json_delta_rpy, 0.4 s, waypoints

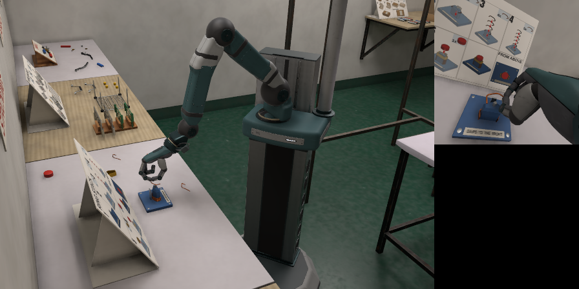R 478 -311 73, 35 5 -94, 49 -86 14, 0, tips 18 39 106, 19 52 107, 7 45 63. Base. Camera 1541 436 916, -80 -37 -47, -42 91 2

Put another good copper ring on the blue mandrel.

{"arm": {"position": {"x": -0.4, "y": 1.8, "z": -2.5}, "rotation": {"roll": 0.1, "pitch": -0.6, "yaw": -0.3}, "thumb": {"thumb_x": 1.2, "thumb_y": 9.0, "thumb_z": -5.0}, "index": {"index_x": 2.3, "index_y": -9.3, "index_z": -6.2}, "middle": {"middle_x": 0.0, "middle_y": 0.1, "middle_z": 0.0}}}
